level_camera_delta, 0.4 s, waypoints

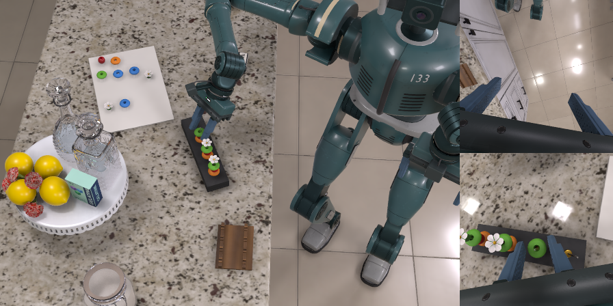R -75 1446 1061, -38 87 -33, -65 0 76, 37. L 410 1173 726, 0 100 0, 84 0 -54, 110. Base. Camera 1526, 0 83 56, 100 0 0

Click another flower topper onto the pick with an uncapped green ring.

R502481503500500500500 L500500500
